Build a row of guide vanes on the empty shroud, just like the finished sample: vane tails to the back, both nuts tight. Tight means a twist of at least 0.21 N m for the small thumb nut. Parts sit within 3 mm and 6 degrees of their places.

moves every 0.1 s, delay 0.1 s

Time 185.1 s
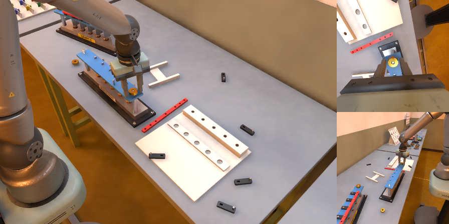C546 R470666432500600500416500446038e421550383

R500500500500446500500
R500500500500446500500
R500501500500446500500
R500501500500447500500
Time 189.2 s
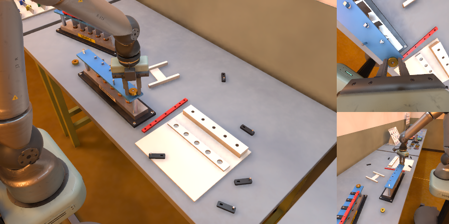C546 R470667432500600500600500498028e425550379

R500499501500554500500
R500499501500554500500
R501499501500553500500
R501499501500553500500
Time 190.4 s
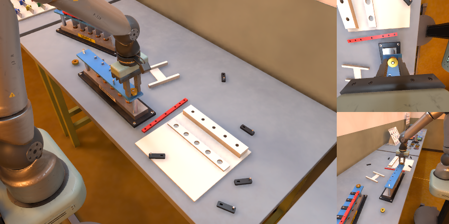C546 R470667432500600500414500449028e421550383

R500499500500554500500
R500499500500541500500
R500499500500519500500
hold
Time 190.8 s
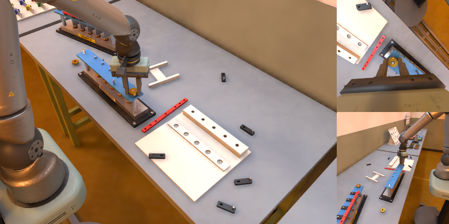C546 R470667432500600500401500511028e420550384

hold
R500499500500500500515
R500499500500500500510
hold
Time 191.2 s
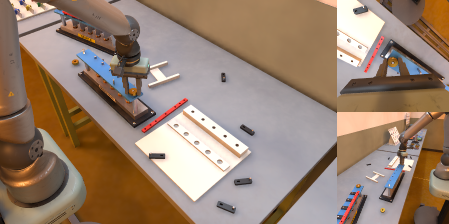C546 R470667432500600500401500515042e420550384

hold
R500500500500496500500
R500500500500477500500
R500500500500457500500
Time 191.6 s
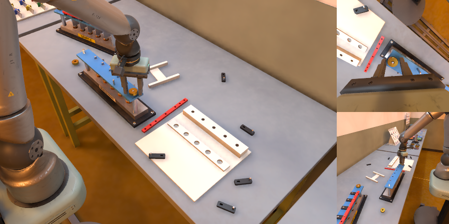C546 R470667432500600500401500513038e420550384

R500500500500448500500
R500500500500446500500
R500500500500446500500
R500500500500446500500
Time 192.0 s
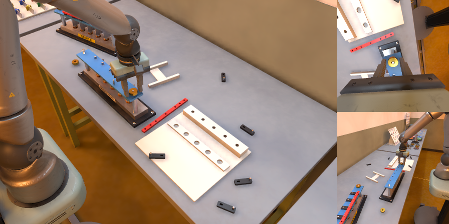C546 R470667432500600500418500442038e421550382

R500500500500446500500
R500500500500447500500
R500500500500447500500
R500500500500446500500
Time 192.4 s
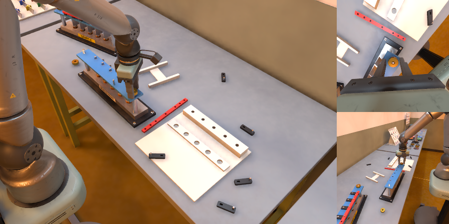C546 R470667432500600500488500401038e422550381

R500500499500446500500
R500500500500446500500
R500500500500446500500
R500500500500447500500
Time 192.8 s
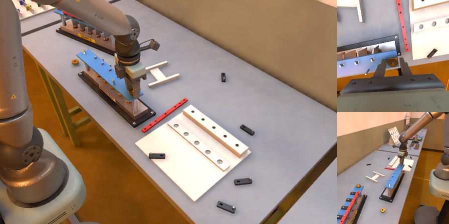C546 R470666432500600500566500425038e423550380

R500500500500447500500
R500500500500446500500
R500500500500446500500
R500500500500446499500
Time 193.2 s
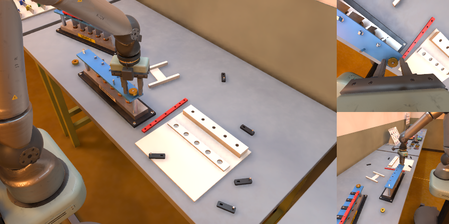C546 R470667432500600500600500498038e425550379

R500500500500446499500
R500500500500447500500
R500500500500447500500
R500500500500446500500
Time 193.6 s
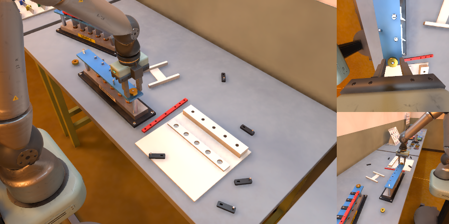C546 R470667432500600500569500572038e426550378

R500500500500446500500
R500500500500446500500
R500500500500446500500
R500500500500450500500
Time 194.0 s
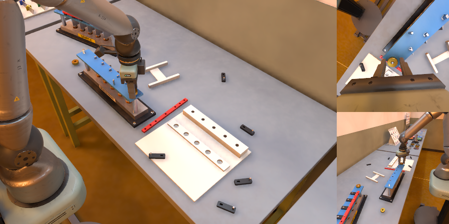C546 R470667432500600500492500600038e427550377

R500500500500470500500
R500500500500490500500
hold
R500500500500501500462
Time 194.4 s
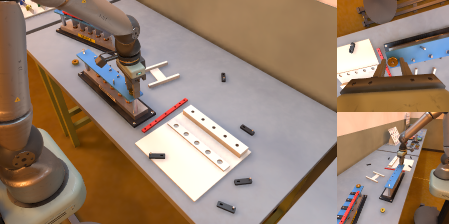C546 R470667432500600500447500585038e428550377

hold
hold
hold
R500500500500504500500
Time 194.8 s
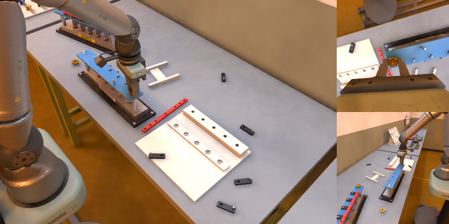C546 R470667432500600500447500585029e428550377

R500500500500523500500
R500500500500543500500
R500500500500552500500
R499500500500553500500
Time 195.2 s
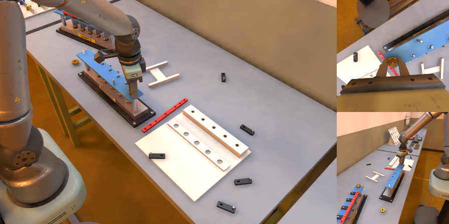C546 R470667432500600500480500598029e427550377

R499500501500553500500
R500500501500553500500
R500500501500553500500
R500500501500554500500
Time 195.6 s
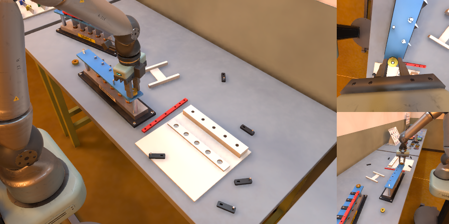C546 R470667432500600500558500581029e426550378

R500500501500554500500
R500500501500553500500
R500500501500553500500
R500500501500553500500
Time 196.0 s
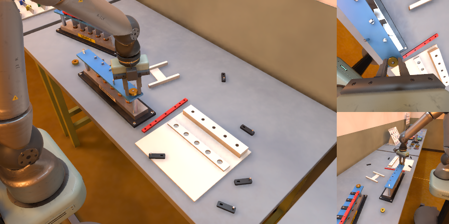C546 R470667432500600500599500512029e425550379

R500500501501553500500
R500500501501554500500
R500500501500554500500
R501500501500553500500
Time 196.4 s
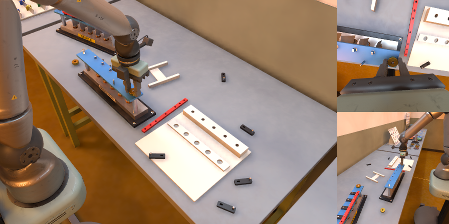C546 R470667432500600500569500428029e424550380

R501500501500553500500e495500505
R501500501500554500500
R501500501500554500500
R501499501500553500500
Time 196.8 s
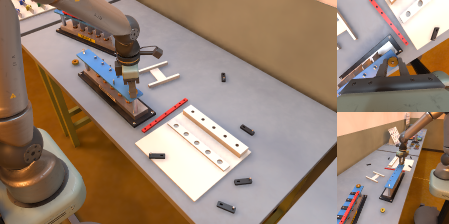C546 R470667432500600500504500400029e422550381

R501499500500553500500
R501499500500553500500
R501499500500553500500
R501499500500554500500
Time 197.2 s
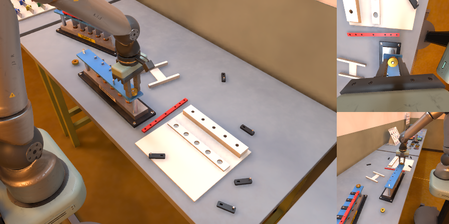C546 R470667432500600500429500429029e421550382

R500499500500554500500
R500499500500550500500
R500499500500530500500
R500499500500510500500
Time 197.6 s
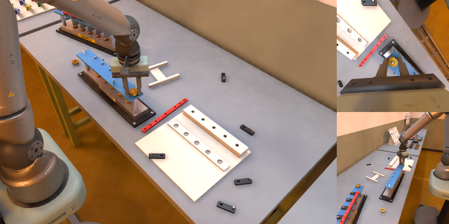C546 R470667432500600500400500503029e420550383

hold
hold
R500499500500500500514
R500499500500500500509
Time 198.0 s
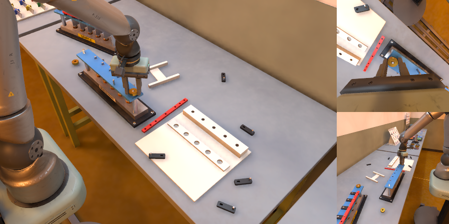C546 R470667432500600500401500511029e420550383

hold
hold
R500500500500496500500
R500500500500476500500
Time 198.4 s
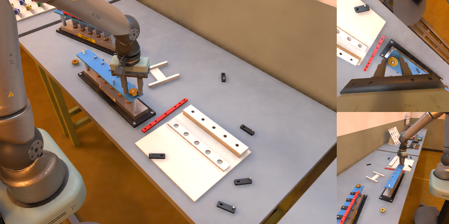C546 R470666432500600500400500509038e420550383

R500500500500456500500
R500500500500448500500
R500500500500447500500
R500500500500446500500
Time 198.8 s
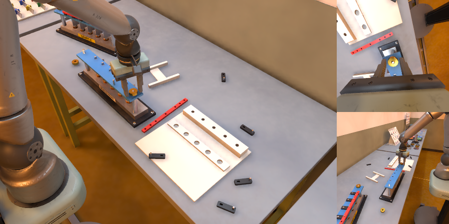C546 R470666432500600500415500447038e421550382

R500500500500446500500
R500500500500446500500
R500500500500447500500
R500500500500447500500
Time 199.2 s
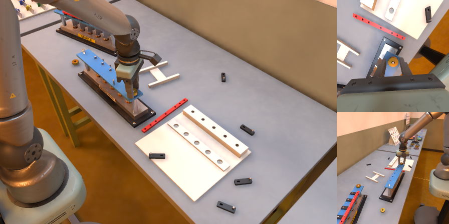C546 R470666432500600500482500402038e422550381

R500500500500446500500
R500500500500446500500
R500500500500446500500
R500500500500446500500
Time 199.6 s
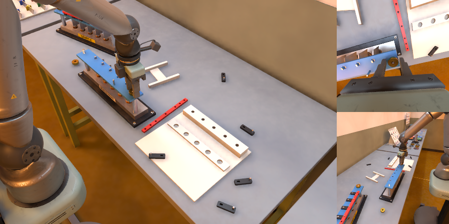C546 R470666432500600500561500421038e423550380

R500500500500447500500
R500500500500447500500
R500500500500446500500
R500500500500446499500
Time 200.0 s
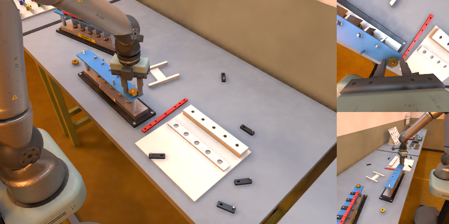C546 R470666432500600500600500502038e425550379

R500500500500447499500
R500500499500447500500
R500500500500446500500
R500500500500446500500
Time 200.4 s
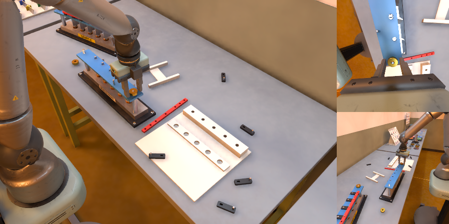C546 R470666432500600500574500568038e425550378

R500500500500450500500
R500501500500470500500
R500500500500490500500
R500500500
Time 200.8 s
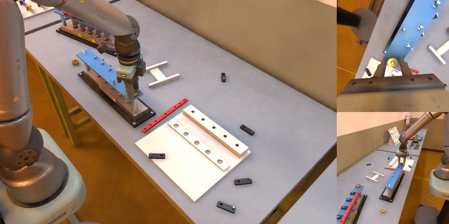C546 R470667432500600500524500597038e426550378

R500500500500500500462
hold
hold
hold
R500500501500504500500
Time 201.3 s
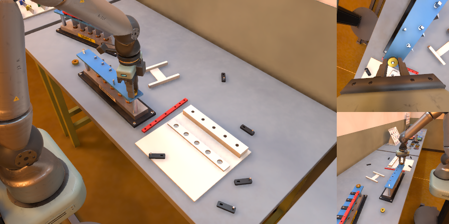C546 R470667432500600500523500597029e426550378

R500500501500523500500
R500500501500543500500
R500500501500552500500
R500500501500554500500
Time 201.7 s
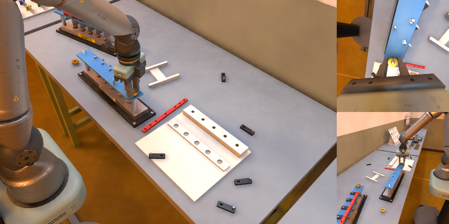C546 R470667432500600500555500584029e426550378

R500500501500554500500
R500500501500554500500
R500500501500554500500
R500500501501554500500
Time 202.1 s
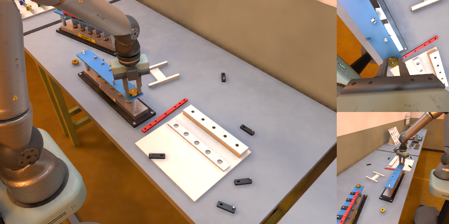C546 R470667432500600500599500517029e425550379

R500500501501555500500
R500500500500555500500
R500500500500553500500
R500500500500553500500
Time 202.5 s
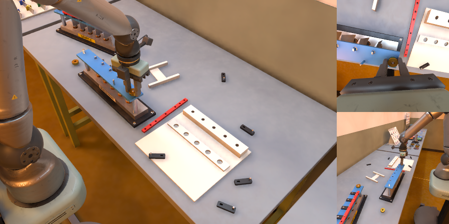C546 R470667432500600500578500438029e424550380

R500500500500553500500
R500500500500553500500
R500499500500554500500
R500499501500554500500
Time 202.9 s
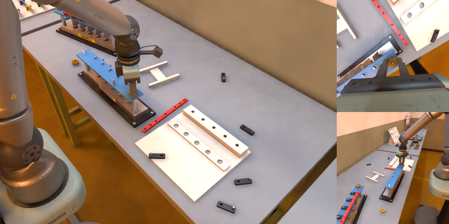C546 R470667432500600500497500400029e423550381

R500499501500553500500e495500505
R500499501501553500500
R500499501501554500500
R500499501500553500500
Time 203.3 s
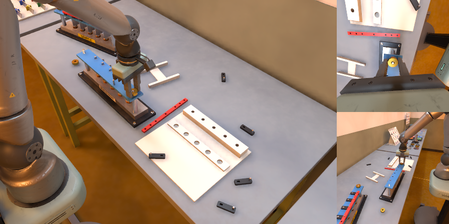C546 R470667432500600500432500427029e421550382

R500499501500553500500
R500499501501553500500
R500499501501553500500
R500499501500551500500
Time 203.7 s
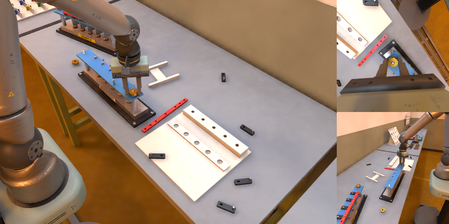C546 R470667432500600500400500501029e420550383

R500499501500538500500
R500499501500523500500
R500499501500517500500
R500499501500515500500e493500506
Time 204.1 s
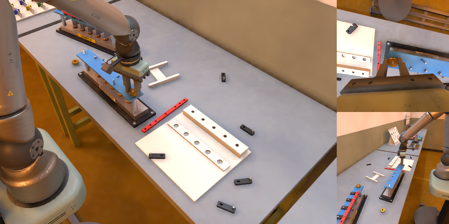C546 R470667432500600500419500559029e419550384

R500500501500515500500e484502515
R500500501500515500500e478505521
R500499501500513499500e478506520
R500499501500507499500
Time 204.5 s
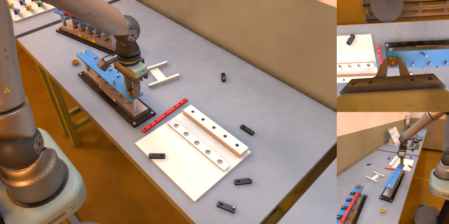C546 R470667432499600500433500574029e413552390

hold
R501499501500500500500
hold
hold
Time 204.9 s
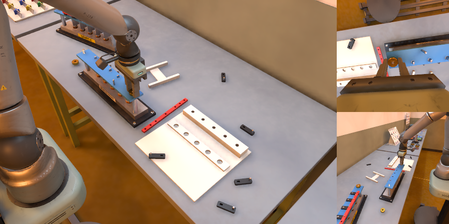C546 R470667432500600500439500579028e410552393

R500499501501499500515
R500499501501499500510
R500500500500500500500
hold
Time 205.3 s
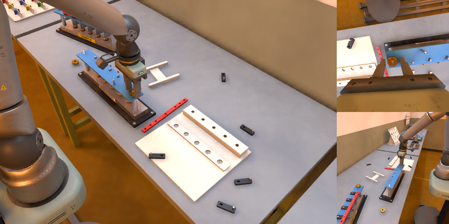C546 R470666432500600500438500579038e411552392

R500500500500493500500e497501503
R500500499500472500500e498500502
R500500500500454500500
R500500500500447500500
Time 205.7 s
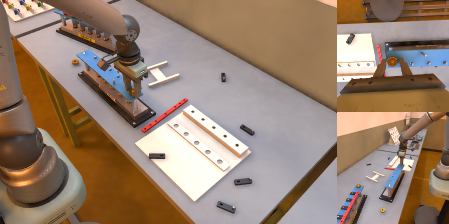C546 R470667432500600500424500565038e410552393

R500500500500446500500
R500500500500446499500
R501500500500447500500
R500500499500447500500
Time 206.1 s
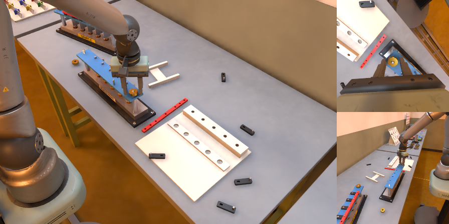C546 R470667432500600500401500488038e414551389

R500500500500446500500
R500500500500446500500
R500500500500447500500
R500500500500447500500
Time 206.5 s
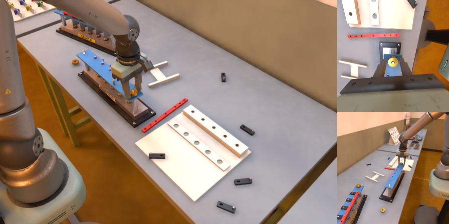C546 R470667432500600500442500419038e417551386

R500500500500446500500
R500500500500446500500
R500500500500446500500
R500500500500447500500
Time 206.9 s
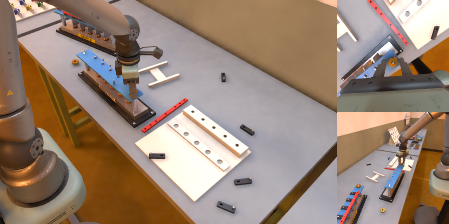C546 R470667432500600500521500402038e419550384

R500500500500447500500
R500500500500446500500
R500500500500446500500
R500500500500446500500
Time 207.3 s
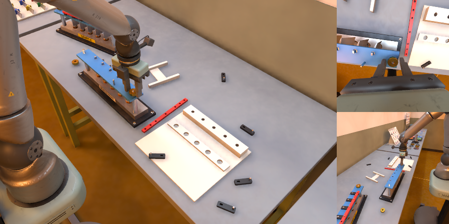C546 R470667432500600500587500450038e421550383

R500499500500447499500
R500500500500447499500
R500500500500446500500
R500500500500446500500
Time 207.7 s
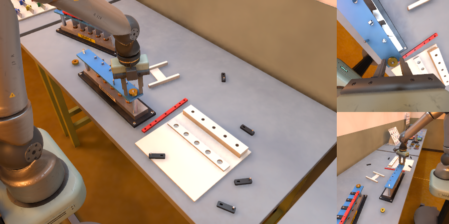C546 R470667432500600500595500530038e422550381

R500500500500447500500
R500500500500447500500
R500500500500453500500
R500500500500474499500
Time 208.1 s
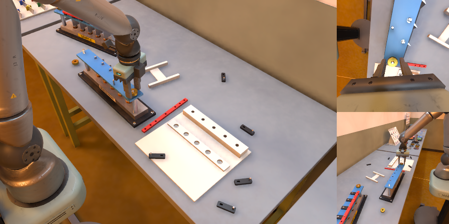C546 R470667432500600500542500591038e424550381

R500500500500492500500e497500502
R500500500500499500500
R500500500500500500462
hold
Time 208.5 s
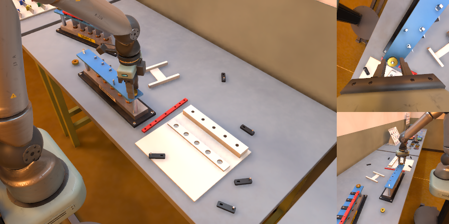C546 R470667432500600500519500598038e423550381

hold
hold
R500500501500507500500
R500500501500528500500
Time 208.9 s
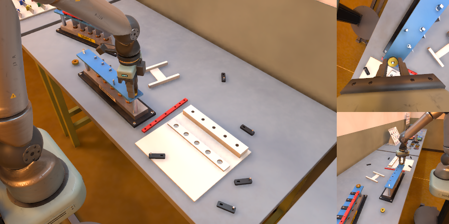C546 R470667432500600500520500598029e423550381

R500500501500546500500
R500500500500553500500
R500500500500554500500
R500500500500553500500
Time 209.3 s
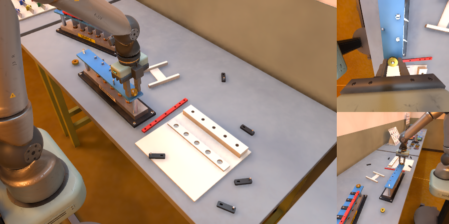C546 R470667432500600500578500562029e422550381

R500500501500553500500
R500500500500554500500
R500500500500554500500
R500500500500553500500
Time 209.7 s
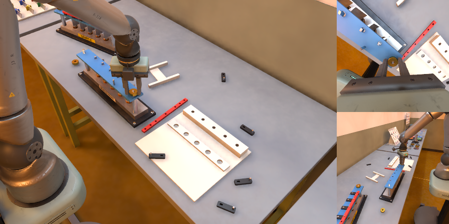C546 R470667432500600500599500485029e421550382

R500500500500553500500
R500500501500553500500
R500500501500554500500
R500500501500554500500e494501505
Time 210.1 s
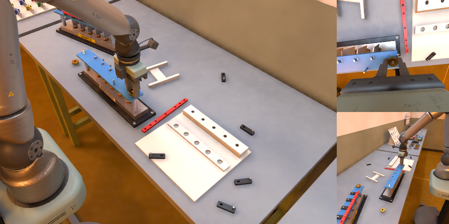C546 R470667432500600500556500417029e420550383

R500500500500553500500
R500500501500553500500
R500500501500553500500
R500500501500553500500
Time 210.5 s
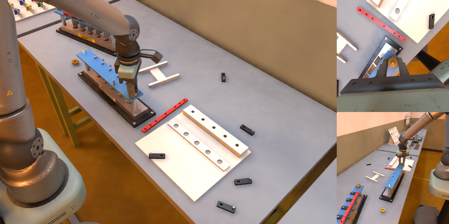C546 R470667432500600500476500403029e418551385

R500500501500553500500
R500500501500554500500
R500499501500554500500e493501506
R500500500500554500500
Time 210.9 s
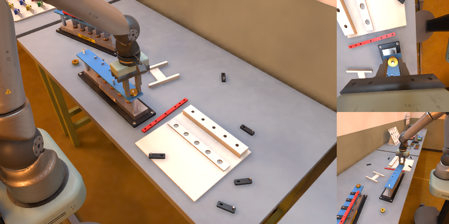C546 R470667432500600500412499452029e417551387

R500500500500553500500
R500500500500554500500
R500500500500554500500
R500500500500554500500e489503511
